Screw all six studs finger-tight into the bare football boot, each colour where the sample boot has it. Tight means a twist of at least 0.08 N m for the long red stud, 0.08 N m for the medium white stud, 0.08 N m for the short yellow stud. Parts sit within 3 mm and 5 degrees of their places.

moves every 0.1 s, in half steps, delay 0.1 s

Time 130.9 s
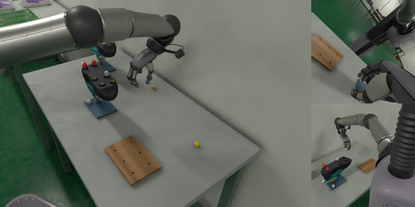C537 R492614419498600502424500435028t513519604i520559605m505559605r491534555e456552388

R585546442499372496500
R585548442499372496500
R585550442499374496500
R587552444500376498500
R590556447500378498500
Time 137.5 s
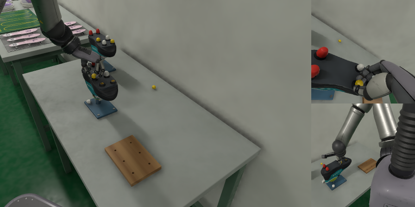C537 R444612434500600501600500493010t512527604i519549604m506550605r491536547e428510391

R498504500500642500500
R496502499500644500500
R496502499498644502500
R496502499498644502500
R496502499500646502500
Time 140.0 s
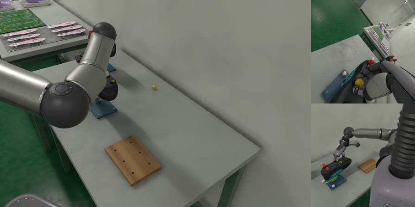C537 R445612435500600499419500558021t512523605i520555605m505557605r491536548e456564351

R501496504502358500500i500503501r500499504
R496498503502356502500r500499505
R494498503500356502500i500499500
R494498503500356502500r500499503
R496498503500356500500
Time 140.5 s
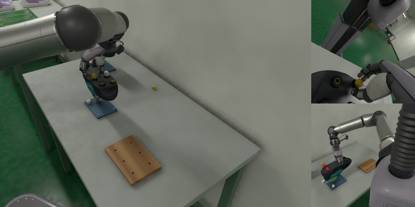C537 R444612435500600500412500453025t512521605i520558605m505559605r491534555e455545380

R498498500500356500500
R498498498500356500500
R498498498500358500500
R496498501500358500500
R498498500500358498500
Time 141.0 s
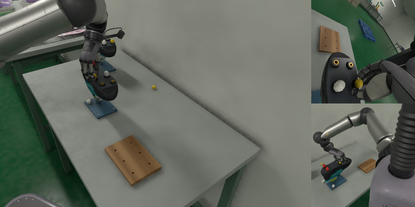C537 R444612435500600500492500400025t512521605i520558605m505559605r491533555e451539392

R498498500500358498500
R498498498500358500500
R498498498500358500500
R498498498500358500500
R496498501500362498500t501505500i500497500m500496500
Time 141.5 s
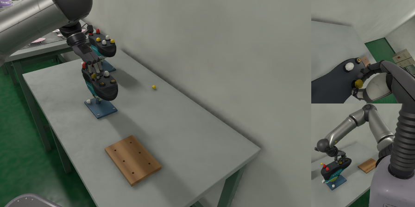C537 R444612434500600500591500458025t512521605i520558605m505559605r491533555e452537383

R496498501500394498500t501507500i500495500m500495500
R496498501500436498500t500507500m500495500
R496498503500472500500t500506500i500495500m500495500
R498498502500490500500t500501499i500495500m500495500
Ri500495500m500495500
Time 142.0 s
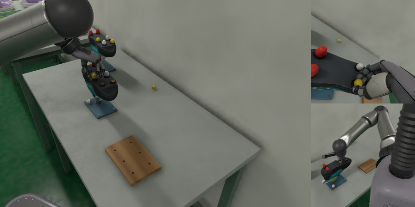C537 R444612434501600500600499508013t512527605i520552605m505552606r491533555e454540371

Rt501507498i500499499m500498499
Rt501515496i499497498m500497497r500501499
R496500501500506500500t502521494i498495498m500494497r500500497
R500498502500546500500t502521493i498493498m500493497e494488543
R502498502500592500500t502519493i499492497r500500498
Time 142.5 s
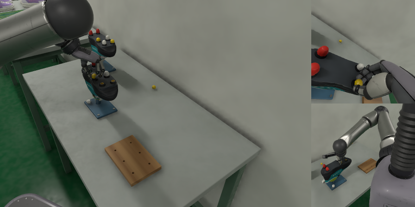C537 R444612434500600500600500501010t512529605i520551605m506551605r491534553e454539373

R502500502498628500500m499492496r500500498
R500498502498642498500r500500498
R500498500500644498500t503519493i498494498r500500498
R498498498500644498500e483494555
R498498498500646500500m500493497r500501498
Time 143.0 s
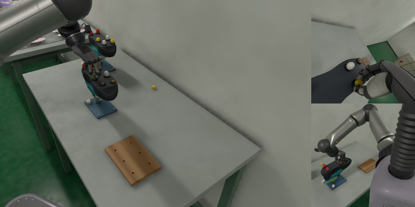C537 R444612435500600500552500415009t512529605i520550605m505550605r491534550e450537391

R498498498500646500500
R498500498500646500500
R498498498498644500500i499492497r500501498
R498498498498642500500
R498498498500642500500e527530432
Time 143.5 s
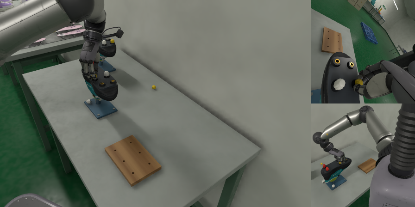C537 R444612435500600500454500411009t512529605i520550605m505550605r491535548e452540389

R498498498500642500500
R498498498500644500500t502516494i498494498m500494497r500501500
R498498500500644500500t502517494i498493498m500493497
R498498498500642500500t502518494
R498498498500634500500i498492497
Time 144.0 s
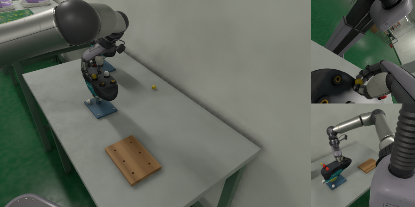C537 R445612435500600500400500502009t512530605i520551605m505551605r491536547e456548365

R494500501500622502500t502517494i498491497
R493500505500620502500e478666398
R493500505500628502500e462662416
R498498502500620500500t502511497i499496499m500496499e459614435
R498498502502586500500t500503499i500501500m500501500
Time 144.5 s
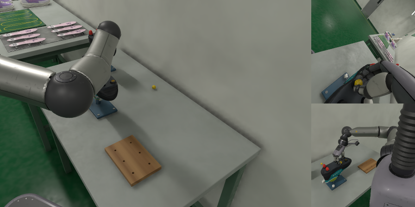C537 R445612435499600500446499584009t512528605i520550605m505550605r491536547e451578343

R498500502500524500500t500501499i500503500m500503500
R498502500498450498500t500500499i500504500m500504500
R500502500498394498500t501499499i500505500m500505500
R500500502500366498500t501494499i500507500m500507500r500499502
R502496502500358500500t501493499i500504500m500504500r500498505e533338613
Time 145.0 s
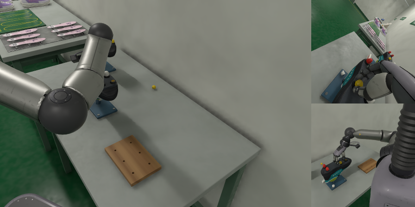C537 R444612435500600500426500567020t512524604i520556605m505556605r491536547e455568348

R502496502500358500500t501495500r500498506
R497498505500356502500t501499500r500499505
R495498505501356504500r500499503
R494498503500356502500r500500502
R494498503500356502500
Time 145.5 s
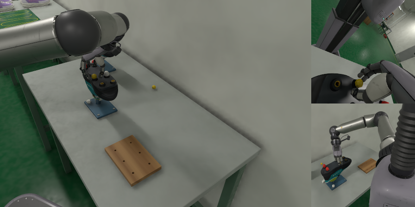C537 R444612435500600499403500474026t513520604i520558605m505558605r491534554e456545377

R496498501500356500500
R498498500500356500500
R498498498500358500500
R498498498500358500500
R498498500500358500500e482468513
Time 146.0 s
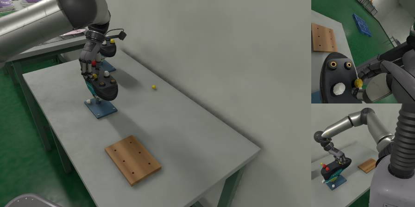C537 R443612435500600500492500400025t513520604i520558605m505558605r491534555e451540392

R498498500500358500500
R498498500500358500500e491468477
R498498498500358500500
R498498498500358500500
R498498498500358498500
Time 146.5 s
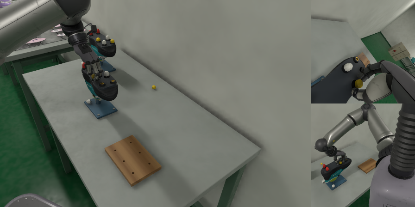C537 R444612434500600500586500448025t513520604i520558605m505558605r491534555e450534385

R496498501500376498500t500504500i500496500m501496500
R494498501500414498500
R494498503500454500500i500496500m500496500
R496500503500482500500t500503500i500496500m500495500
R498500502i500496500
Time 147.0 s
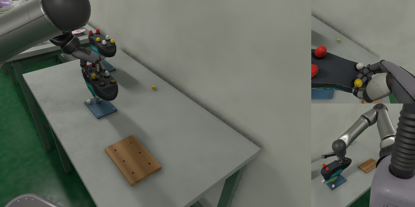C537 R444612434500600500600500508016t513524604i520553605m505553605r491534555e453537372

Rt500503500i500496500m500495500
Rt500503500i500495500m500501500
Rt500502499i500499499m500498499
R498500500500524500500t500508497i499497498m499495497r500500499
R500500500500570500500t501510497i499495498m499494498r500500498
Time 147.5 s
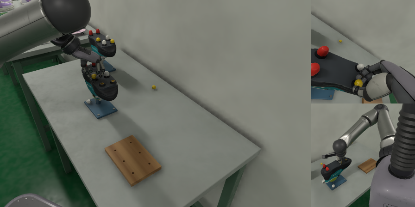C537 R444612434500600500600500500012t513526604i520550605m505551605r491534554e453537373

R500498500500612500500
R498498500500634500500t501511497m500495498r500500498
R496498501500642500500t501513496m500494497r500500498
R498498500500642500500t501514496i499495498r500500498
R498498500498642500500t502514495i498494498m500493497r500500498e499522540
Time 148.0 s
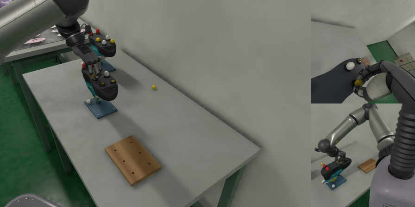C537 R444612434500600500560500420010t512527604i520549605m505551605r491534552e449535390

R498498500498642500500t502515495i498493498m500492497r500500498
R496498499500644500500r500501498
R496498499500644498500
R496498501500642500500m499491496r500501498
R496498501500642500500
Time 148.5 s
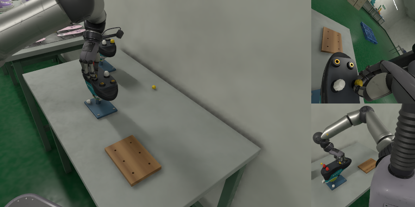C537 R444612435500600500445500417010t512527604i520549605m505551605r491535548e452540390

R496498501500642500500
R498498500500642500500
R498498500500642500500
R498498500500644500500
R498498500500636500500
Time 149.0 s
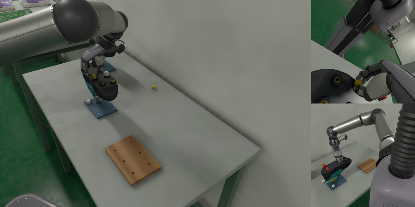C537 R444612435500600500400500501010t512528604i520550605m504550605r491535548e456545369

R498498500500620502500e499594377
R496498503500604502500
R495500505500602502500e480670414
R497500505500614500500e464658428
R500498500500616498500t502510497i499497498m500496498
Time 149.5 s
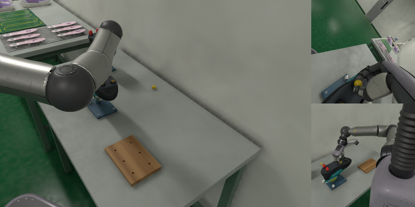C537 R445612435499600500437499578010t512526604i519548605m504549604r491535548e453575346

R500498500500588498500t500503499i500501500m500501500
R500500500500530500500t500501500i500502501m500503501
R500500500500456500500t500499500i500504501m500504501
R498502500498398498500t500498500i500504500m500505500
R498500502500366498500t501495500i500507500m500506500r500500501e547352578
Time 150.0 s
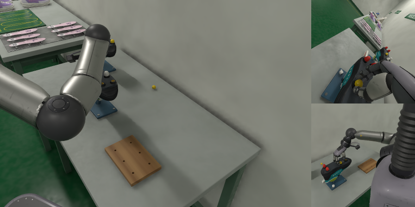C537 R444612435500600500435500576017t511524604i519553605m504555605r491535548e452576344

R500498502500358500500t501494500r500499504e537336608
R501496504500358502500t501497500m501502500r500499505
R495498505502356502500m501501500r500499505
R495498505502356502500r500499504
R496498503500356502500
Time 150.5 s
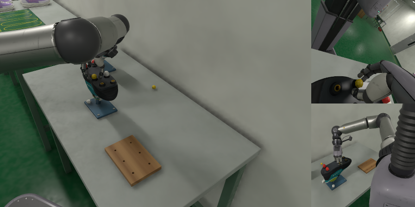C537 R444612435500600500403500476026t512520604i519558606m505558605r491534554e457548371

R496498503500356502500
R496498501500356500500
R498498498500356500500e473470570
R498498498500358500500
R498496498500358500500
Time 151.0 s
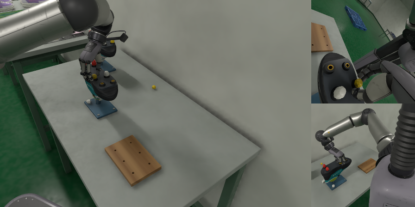C537 R443612435500600500479500402026t512520604i519558606m505558605r491533555e452541390

R498496500500358500500
R498498500500358498500
R498498500500358498500
R498498498500358500500
R498498498500358500500
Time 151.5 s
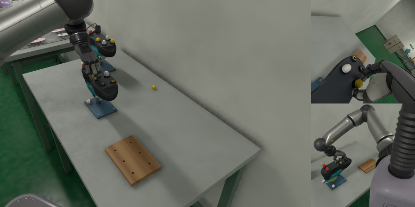C537 R444612434500600500571500429026t512520604i519558606m505558605r491533555e451536388

R498498500500358500500
R496498501500372498500t501504501i500494500m500495500e523528404
R494498501500410498500
R494498501500450498500t500504500i500493499m500495499
R496500503t500506500i500493500m500494500
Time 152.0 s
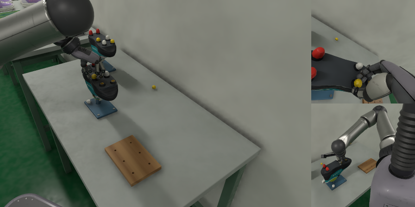C537 R444612434501600500600499507016t513524605i520552606m505553605r491533555e454540372

R498500502i500499500
Rt500505500m500495500
Rt501505498i499495498m500498498
Rt501510496i499491497m500496497r500501498
R498500500500518500500t501512496i499490497m499495497r500500497
R500498500500564502500i499492498
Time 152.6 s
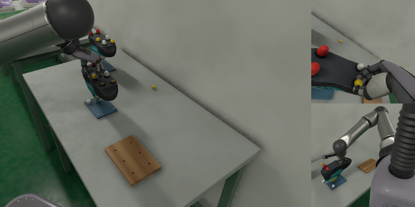C537 R444612434501600500600499506011t512527604i520550605m505550605r491534553e454540372

R500498500500608500500t502512496r500500498
R498498502500634500500t502514495i498492497r500500498
R498500500500642498500t503516495i498492497m500495498r500500498
R498500500500644500500t504517494i498491497m500493497r500500498
R498498500500644500500t504517494r500501498
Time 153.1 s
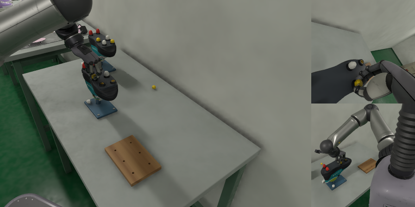C537 R444612434500600500570500429010t511527604i520549606m505550605r491534550e450537390

R498498500500644500500r500501498
R498498500500642500500r500501498
R498500500500642500500
R498498500500642500500
R498498500500642500500i498490496r500501499e525528444
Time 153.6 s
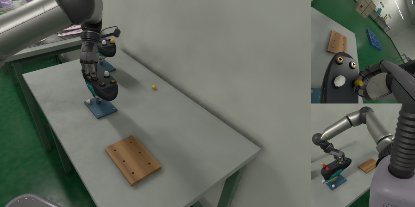C537 R444612435500600500457500410010t511527604i520549606m505550605r491535548e452541390

R498498500500644500500
R498498500500644500500
R498498500500644500500
R498498500500642500500
R498498498500642500500
